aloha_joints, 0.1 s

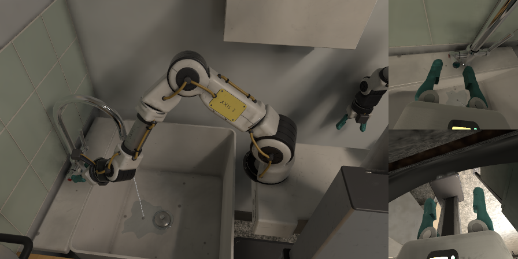R joints 12 29 13 126 -14 26 12, 384 -177 936, 0 0 -100, 0 -100 0, 72. L joints 77 48 -27 107 -47 -44 38, 35 722 982, 25 79 -56, 94 -34 -6, 40. Torso joints 726. Camera -445 325 1718, 69 8 -72, 12 -99 1
[1.352, 0.837, -0.472, 1.864, -0.816, -0.763, 0.665, 0.56, 0.207, 0.504, 0.219, 2.204, -0.243, 0.457, 0.204, 1.00, 0.726]

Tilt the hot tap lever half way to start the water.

[1.381, 0.717, -0.510, 1.960, -0.938, -0.785, 0.713, 0.84, 0.207, 0.503, 0.219, 2.205, -0.243, 0.457, 0.204, 1.00, 0.726]
